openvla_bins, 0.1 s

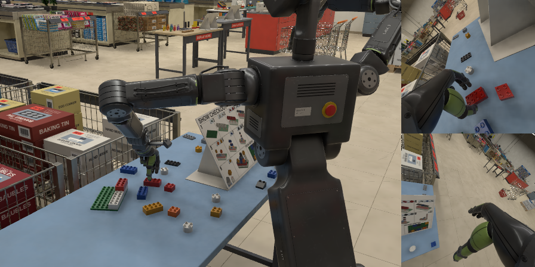R 400 -346 1675, -2 94 35, -29 -34 90, 96, tips 15 -12 123, 21 106 124, 4 106 125, -13 107 122, -28 104 102. L -187 155 1571, -3 94 35, -19 34 -92, 45, tips 15 -17 125, 23 -77 125, 6 -77 126, -10 -40 66, -21 -39 60. Base. Camera 748, 2 -94 -35

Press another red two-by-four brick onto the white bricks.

128 128 128 128 128 128 255 128 128 128 128 128 128 128 128 128 128 128 128 128 128 128 128 128 128 128 128 128 122 128 128 128 128 128 128 128 128 128 128 128 128 128 128 128 128 128 128
